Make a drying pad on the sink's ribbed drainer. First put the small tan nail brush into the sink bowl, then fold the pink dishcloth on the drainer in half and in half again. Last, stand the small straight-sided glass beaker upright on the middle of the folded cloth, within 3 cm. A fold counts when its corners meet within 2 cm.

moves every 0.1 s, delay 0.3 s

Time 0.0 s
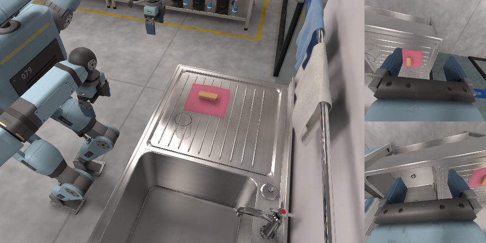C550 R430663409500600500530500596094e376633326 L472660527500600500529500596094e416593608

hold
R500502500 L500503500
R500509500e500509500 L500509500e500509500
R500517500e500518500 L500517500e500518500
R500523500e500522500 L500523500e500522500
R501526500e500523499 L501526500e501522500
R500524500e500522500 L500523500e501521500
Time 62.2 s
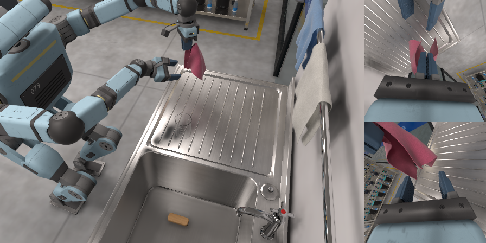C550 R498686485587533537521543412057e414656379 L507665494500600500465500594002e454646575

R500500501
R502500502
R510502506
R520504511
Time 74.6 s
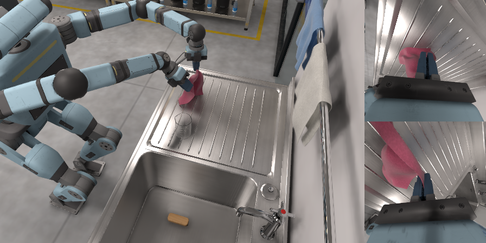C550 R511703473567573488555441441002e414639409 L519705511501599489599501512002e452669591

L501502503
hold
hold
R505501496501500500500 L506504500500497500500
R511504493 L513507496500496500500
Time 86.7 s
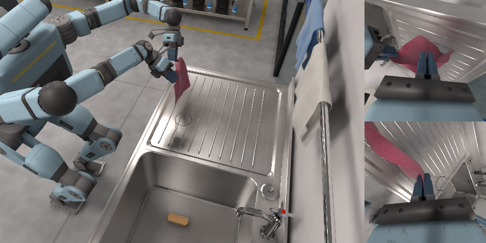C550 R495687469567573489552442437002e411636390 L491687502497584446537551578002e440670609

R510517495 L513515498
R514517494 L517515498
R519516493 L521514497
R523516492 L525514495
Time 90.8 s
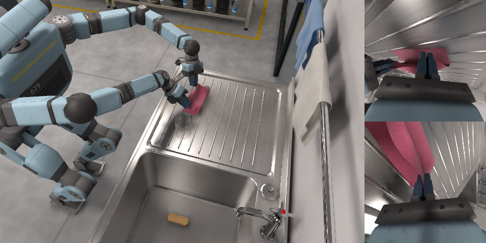C550 R510724466566573483558436450002e419658401 L517725502507590458583519553002e448683597

R499506500
R500502500499499500500
hold
hold
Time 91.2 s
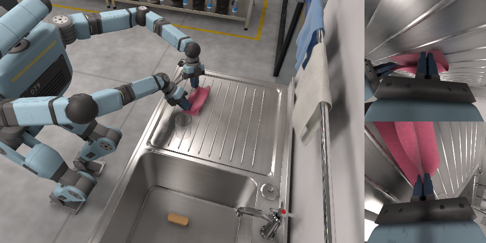C550 R509728466566573482562434457002e419660402 L519728502509591460589511545002e449683596

L501500501500500500540
L501500501500500500540
L500500501500499500540
R499500500 L499500501500499500540
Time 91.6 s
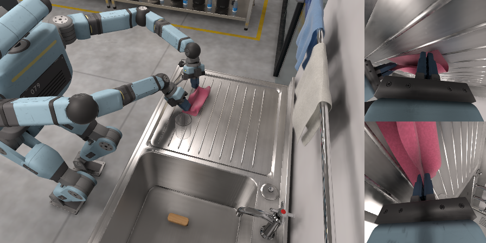C550 R509728466566573482562434458002e419660402 L519728502509591461589510544002e449683596

L499500500500500500527
hold
hold
hold
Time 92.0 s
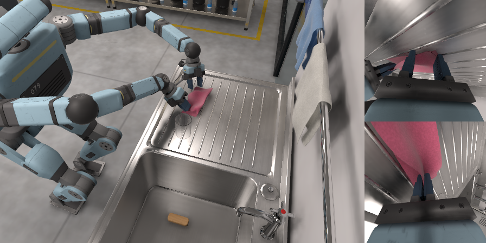C550 R509728466566573482562434458002e419660402 L519728503509592461589510544046e448683596

L500498500
L501491502
L502482505
L503478507501499501500
L503478508503497502500
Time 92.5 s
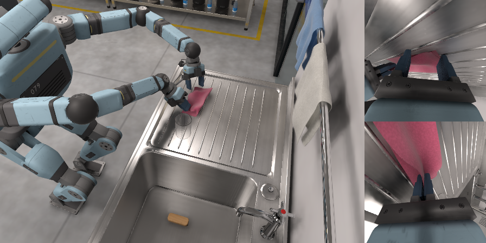C550 R509728466566573482562434458002e419660402 L519728503509592461589510544060e448683596

L504481509506493503500e502485498
L505484509509491504500e504483494
L505485509510490505500
L505485509510490506500
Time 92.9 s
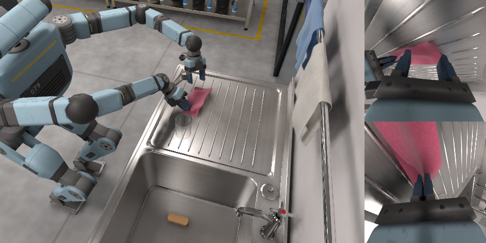C550 R509728466566573482562434458002e419660402 L520719506508592463588511547060e448680597

L504486509510491505500
L504487508509492504500
L503492505505495503500
L501498502502498501500
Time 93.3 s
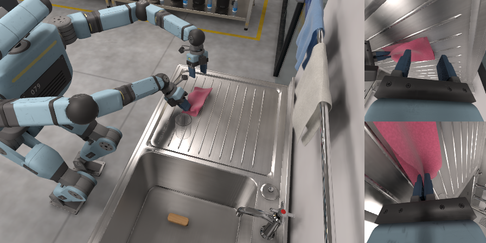C550 R509728466566573482562434458002e419660402 L522712510506597477579509561060e451673593

hold
hold
R500500500500500500516
hold
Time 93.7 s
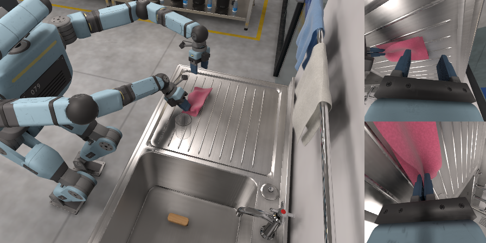C550 R509728466566573482562434458002e419660402 L523709512503599486573507567060e452670590

L500500500
hold
R499500500
R491498503
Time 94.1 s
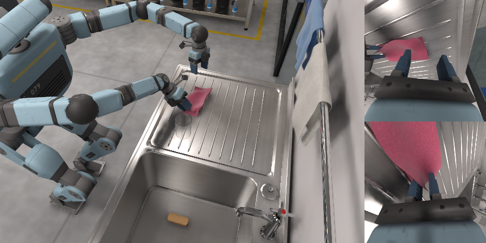C550 R509728466566573482562434458018e419660402 L523709512503599486573507567060e452670590

R482495505
R476491504501501500500e497483492
R475486500503501501500
R474478493506502501500
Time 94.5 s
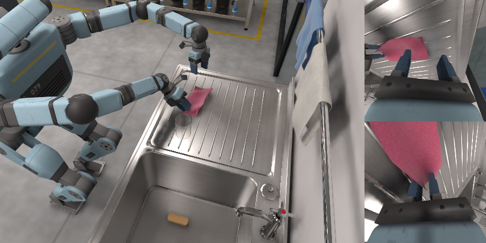C550 R507728467566573482562434458018e419659401 L523709512503599486573507567060e452670590

R473472487508503501500
R474470486508503501500
R476472487508503501500
R482478489507503501500
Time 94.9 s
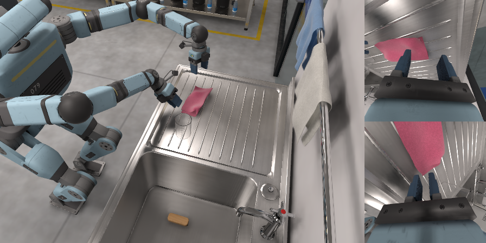C550 R496721467565574485561436454018e417651394 L523709512503599486574507567060e452670590

R487485492505502501500
R494492496
hold
R500500500
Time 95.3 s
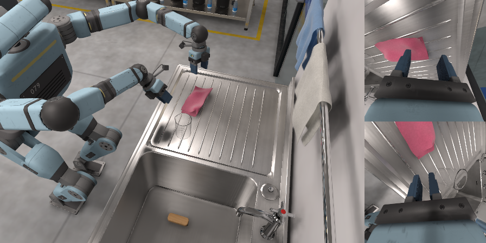C550 R486709461564576491560443444018e412644381 L523709512503599486573507567060e452670590

hold
R499499498 L499499499500499500505
R493498488501501501500 L497498492501496501500
R484497476502502501500e489492476 L494497485502493501510
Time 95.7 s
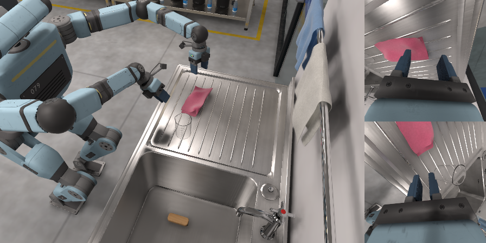C550 R484708460564577492560444442018e411642379 L523709512503599486574507567060e452670590

R477496465502503501500e483489466 L493496479503491501500
R472494458503503502500e477491457 L492496479503490501515
R468493453503504502500e472492453 L492496479503490502500
R467494450503504502500e468494452 L492496478503490502520
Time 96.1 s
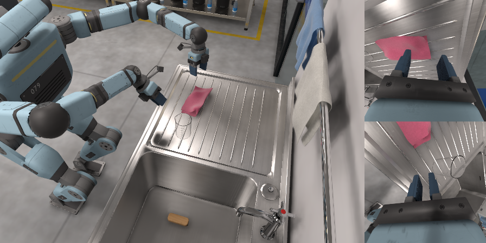C550 R479706453563577492559446440018e409641373 L521708508503599489568506573060e453669588

R467493449503504503500e463495450 L491495477503490501500
R467494449503504503500e461499453 L491496478503490501505
R469494454503504502500e460499457 L492496480503490502500
R473495460502503502500e463500465 L493496482503491502503
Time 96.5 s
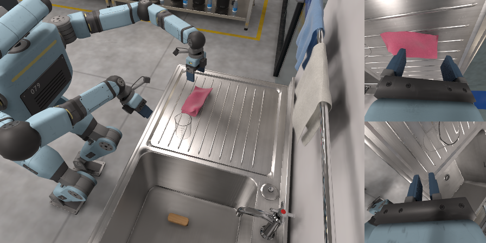C550 R465703432561579493557450434018e396637353 L518706498502600494555504583080e456667581

R479496469502502502500e470502474 L494497483502492501500
R485497478501502502500e478501482 L495498486502493501500
R493499488 L497499493
L499500498500499500500
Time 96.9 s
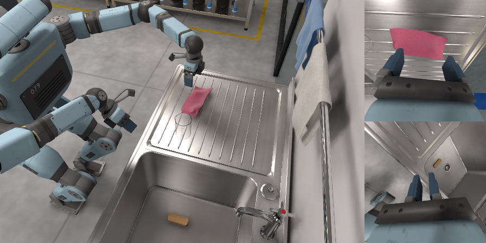C550 R452701413558581493555455430018e379637334 L514704489500600499542501591088e458665573

R500500500
hold
L501502499
L504514497
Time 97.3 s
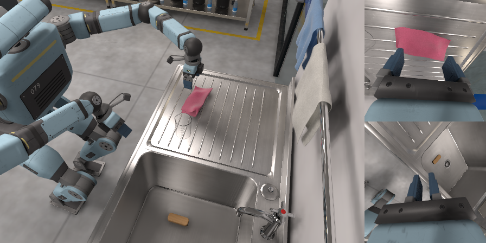C550 R449700408557582493554456429018e373637329 L513704486500600500538500593088e459664570

L507529494
L509541492
L509547492e504519487
L506543494e502516491
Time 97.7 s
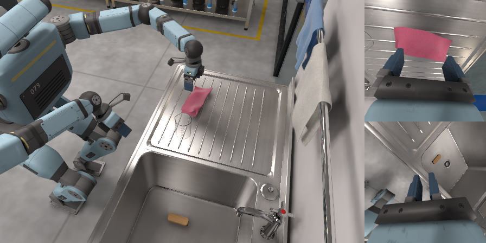C550 R449700408557582493554456429018e373637329 L514708485500600500538500593088e459666569

L503534497
L501524499
L501514500
L500507500500499500500
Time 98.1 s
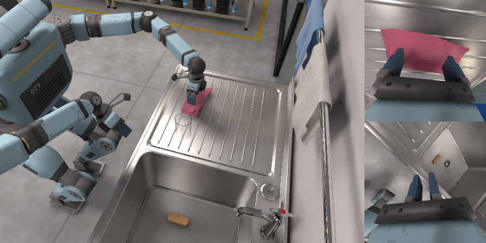C550 R449700408557582493554456429018e373637329 L517725482500600500538500593088e461674565

hold
hold
L499503501500500500490
L498503501500500500490
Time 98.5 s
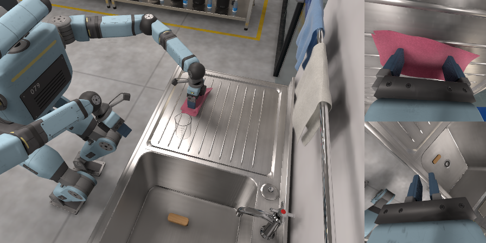C550 R449700408557582493554456429018e373637329 L518732482500600500537500593088e461677564

L498503501500500500490
L499503501500500500490
L499502501500500500490
L498502501500500500490
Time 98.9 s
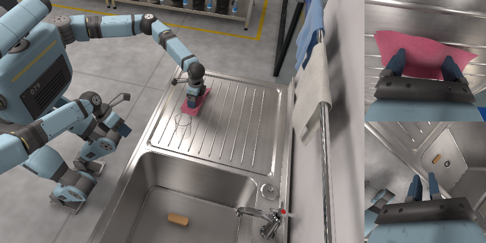C550 R449700408557582493554456429018e373637329 L517732482500600500537500593078e461677564

L498502501500500500490
L498502501500500500490
L498502501500500500490
L499501501500500500490
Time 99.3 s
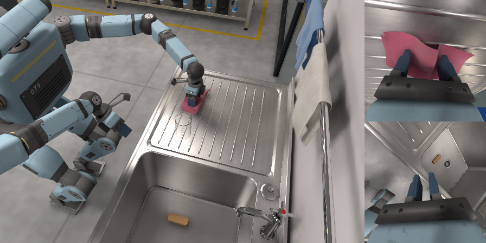C550 R449700408557582493554456429018e373637329 L517732482500600500537500593058e460677565

L499501501500500500490
L500501501500500500490
L500501500500500500490
L500502500500500500490
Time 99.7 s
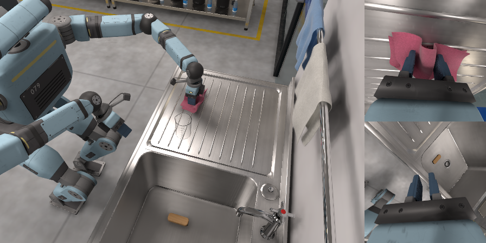C550 R449700408557582493554456429018e373637329 L516732483500600500537500593038e460677566

L500501500500500500490
L500501501500500500490
L500502501500500500490
L500501500500500500491
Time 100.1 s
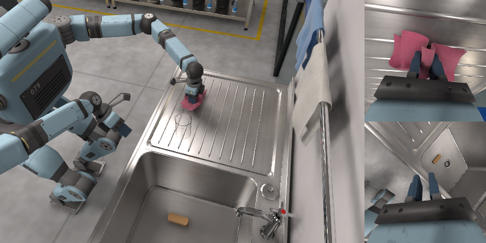C550 R449700408557582493554456429018e373637329 L516732483500600500537500593020e460677566

L500501500500500500491
L501502500500500500491
hold
L500501500
hold
L500500501
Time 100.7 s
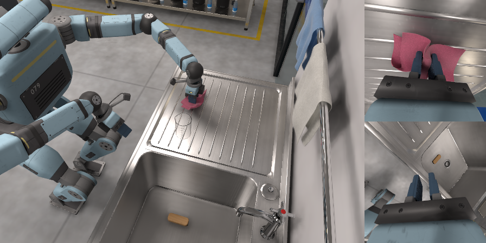C550 R449700408557582493554456429018e373637329 L516732483500600500537500593018e460678566

L500490500498500501500
L500479499496500501500
L499473498495500502500e500489504
L498473496494500502500
L499476494490500503500
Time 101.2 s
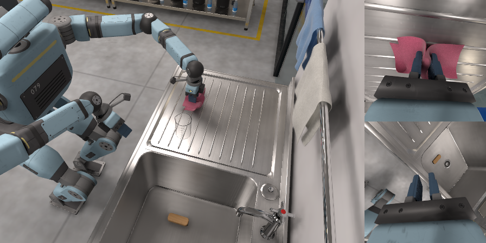C550 R449700408557582493554456429018e373637329 L516729483499600498537502593018e460677566

L498479493487500504500
L498482493486500505500
L497482491485500505500
L497483490485500504500
